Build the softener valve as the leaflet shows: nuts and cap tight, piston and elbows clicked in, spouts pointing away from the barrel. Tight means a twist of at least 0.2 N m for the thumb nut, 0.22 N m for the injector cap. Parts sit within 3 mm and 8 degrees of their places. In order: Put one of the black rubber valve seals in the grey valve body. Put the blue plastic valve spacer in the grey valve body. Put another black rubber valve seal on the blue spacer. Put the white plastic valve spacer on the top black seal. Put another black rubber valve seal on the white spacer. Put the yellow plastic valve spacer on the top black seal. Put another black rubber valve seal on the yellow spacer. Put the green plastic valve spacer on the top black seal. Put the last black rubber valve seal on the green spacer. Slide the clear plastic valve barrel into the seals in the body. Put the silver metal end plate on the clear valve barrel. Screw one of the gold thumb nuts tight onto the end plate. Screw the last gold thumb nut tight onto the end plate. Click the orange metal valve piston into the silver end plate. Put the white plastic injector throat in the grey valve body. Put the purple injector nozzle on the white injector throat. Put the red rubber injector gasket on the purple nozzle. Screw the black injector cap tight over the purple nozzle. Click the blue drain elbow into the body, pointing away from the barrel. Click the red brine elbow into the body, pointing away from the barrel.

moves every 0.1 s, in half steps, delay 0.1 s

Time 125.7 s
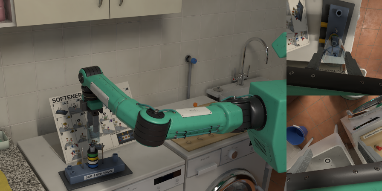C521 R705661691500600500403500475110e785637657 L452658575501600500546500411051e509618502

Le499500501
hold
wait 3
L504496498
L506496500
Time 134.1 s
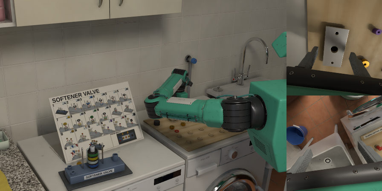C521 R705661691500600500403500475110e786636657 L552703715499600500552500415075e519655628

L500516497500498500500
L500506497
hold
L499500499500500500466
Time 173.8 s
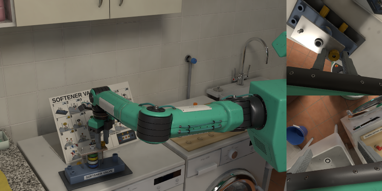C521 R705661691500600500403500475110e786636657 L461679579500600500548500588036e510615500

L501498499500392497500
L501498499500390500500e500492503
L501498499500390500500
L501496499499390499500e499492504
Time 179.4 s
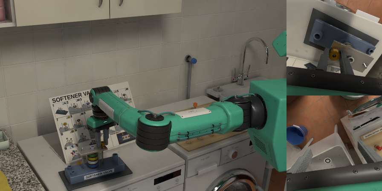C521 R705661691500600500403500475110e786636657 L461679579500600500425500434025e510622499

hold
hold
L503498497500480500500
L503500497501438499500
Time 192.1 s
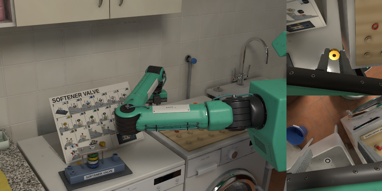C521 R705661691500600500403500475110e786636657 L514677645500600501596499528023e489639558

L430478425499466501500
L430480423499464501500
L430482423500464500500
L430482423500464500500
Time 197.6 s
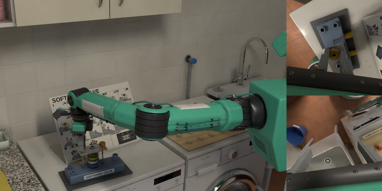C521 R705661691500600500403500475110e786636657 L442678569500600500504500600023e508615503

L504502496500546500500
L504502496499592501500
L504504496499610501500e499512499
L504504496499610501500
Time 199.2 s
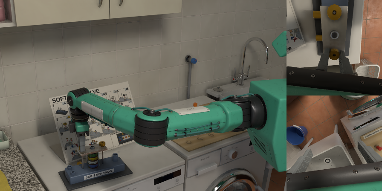C521 R705661691500600500403500475110e786636657 L442678569500600500519500402023e508620502

L504504496499580501500
L504504496500552500500
L504504496500540500500
L504504496500538500500
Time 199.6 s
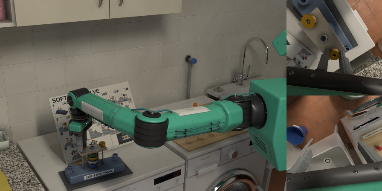C521 R705661691500600500403500475110e786635657 L442678569500600500467500406023e508620502

L504504496500536500500
L504504496500534500500
L504504496500522500500
hold
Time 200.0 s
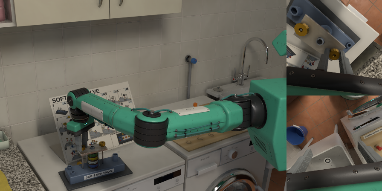C521 R705661691500600500403500475110e786635657 L442678569500600500444500417023e508620502

hold
L501498499
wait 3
L501498499500500500514
L501498499500500500513
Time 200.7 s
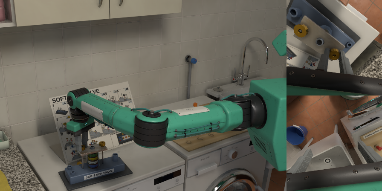C521 R705661691500600500403500475110e786635657 L442678569500600500443500418023e508620502

hold
hold
L503498497500496500500
L504500496500464500500
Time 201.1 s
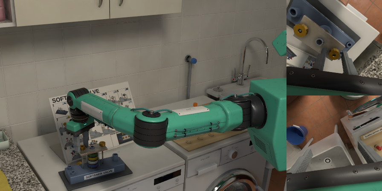C521 R705661691500600500403500475110e786635657 L442678569500600500443500418036e508620502

L504502496500420500500
L503500497500396500500e500498500
L501498499500392500500
L503498500501390499500
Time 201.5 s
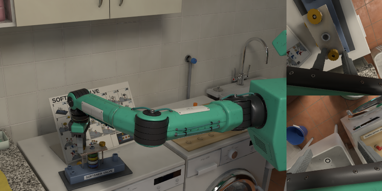C521 R705661691500600500403500475110e786635657 L442678569500600500500500400036e508619502

L504498498500390497500e499498501
L503498497500390497500
L501498499500390500500
L501498499500390500500e501494501
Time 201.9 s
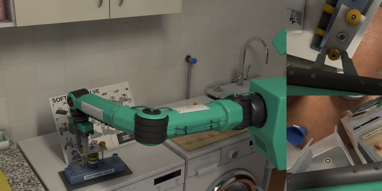C521 R705661691500600500403500475110e786635656 L442679569501600500567500425036e508618502

L503496500500390500500
L503496500501390499500e499500501
L501496499501390499500
L501498499501390499500
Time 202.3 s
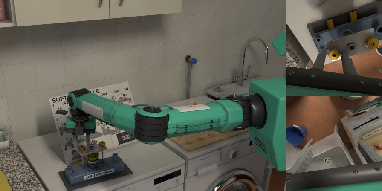C521 R705661691500600500403500475110e786635657 L442678569500600500600500509036e508617502

L503498497499390499500e500492503
L504498498499390499500
L503498500500390500500e499500501
L501498499501390499500
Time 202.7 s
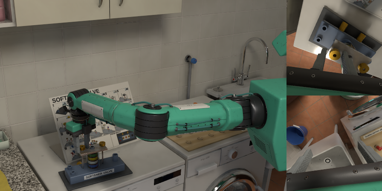C521 R705661691500600500403500475110e786635657 L442679569500600500560500580036e508615503

L501498499501392499500
L501496499499392499500e499492504
L503496500499390499500
L503498500501390499500
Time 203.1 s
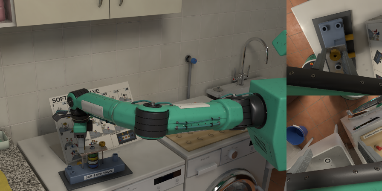C521 R705661691500600500403500475110e786635657 L442679569500600500482500598036e508614503

L503498497501392499500e500492503
L503496497499390499500
L501496499499390499500e499494504
L503498500500390500500
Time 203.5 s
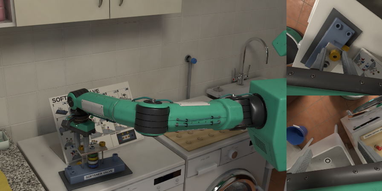C521 R705661691500600500403500475110e786635657 L442679569500600500415500552036e508611504

L503498500501390499500e500492503
L503496497501390499500
L501496496500394497500e499492504
L501498499499428499500
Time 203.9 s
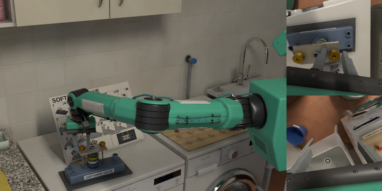C521 R705661691500600500403500475110e786635657 L442679569500600500401500483036e509609504

L501498501500470500500
L503498500
L503498497501500501476
hold
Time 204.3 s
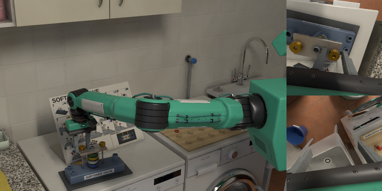C521 R705661691500600500403500475110e786635657 L442679569500600500412500452036e509608504

L501496499500502500500
L501496499
L501496499500504500500
L501496499500536500500
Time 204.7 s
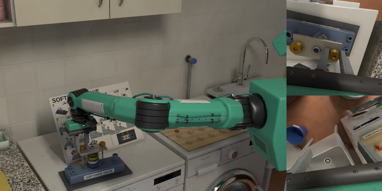C521 R705661691500600500403500475110e786635657 L442679569500600500412500453025e509608504

L501498499501580501500e499510499
L501498499500604503500
L501498499500610503500e497516497
L504498498500610503500
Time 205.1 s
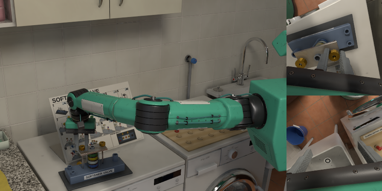C521 R705661691500600500403500475110e786635657 L442679569500600500401500511025e509610504

L504498498500610503500
L504498498500610503500e499510499
L504498498500608503500
L504498498501586501500
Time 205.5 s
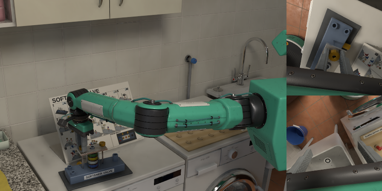C521 R705661691500600500403500475110e786635657 L442679569500600500433500574025e508612503

L506498497501558501500
L506498497501542501500e500510497
L506498497500536500500
L506498497500536500500
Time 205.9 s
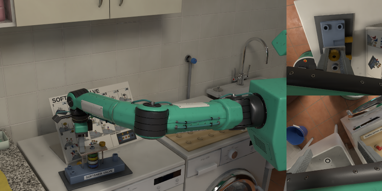C521 R705661691500600500403500475110e786635656 L441679569500600500477500597025e508613503

L506498497500538500500
L506498497500560500500
L506498497501590501500
L507498495500606503500e500510497
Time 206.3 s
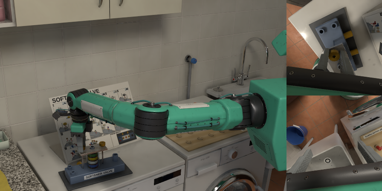C521 R705661691500600500403500475110e786635657 L441679569500600500521500598025e508614503

L505498494500610503500e501512496
L505498494500610500500e499512499
L505498494500610500500e497510500
L505498494499610501500e499504501
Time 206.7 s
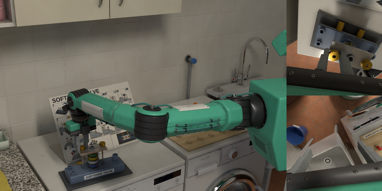C521 R705661691500600500403500475110e786635657 L442679570500600501580500560025e508616503

L504498493499610501500e500504500
L504498493499610501500e499510499
L504498493499610501500
L503498494500610503500
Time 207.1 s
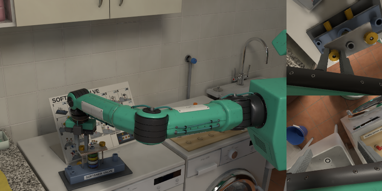C521 R705661691500600500403500475110e786635656 L442679570500600500598500481025e508618502

L503498494500610503500
L501498493500610503500e500506500
L501498493500610503500
L501498493500608503500e499512499
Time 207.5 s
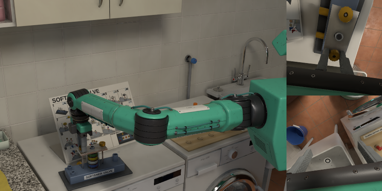C521 R705661691500600500403500475110e786635657 L442679569501600501542500409025e508618502

L501498493500610503500
L501498496500610503500
L501498496500608503500e500506500
L501498496500572503500
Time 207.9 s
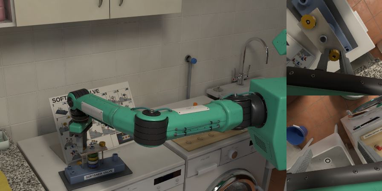C521 R705661691500600500403500475110e786635656 L442679569501600500462500408025e508620502

L501498496501528501500
hold
hold
L501498496500500500515
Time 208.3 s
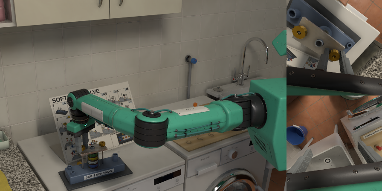C521 R705661691500600500403500475110e786635657 L442679569500600500442500419025e508620502

L501498496500500500511
hold
hold
L503498500500496500500
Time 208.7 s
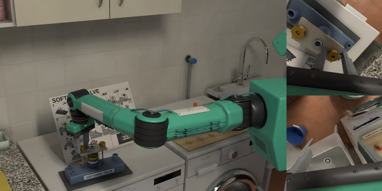C521 R705661691500600500403500475110e786635657 L442679569500600500442500419036e508620502

L503498500500462500500
L503498500500418500500
L501498499500396500500e500500500
L503496497501390499500
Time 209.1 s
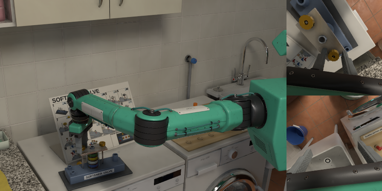C521 R705661691500600500403500475110e786635657 L442679569500600500469500405036e508619502

L501496499501390499500
L501498499499390499500e499492504
L503498500499390499500
L504498498501390499500e500498500
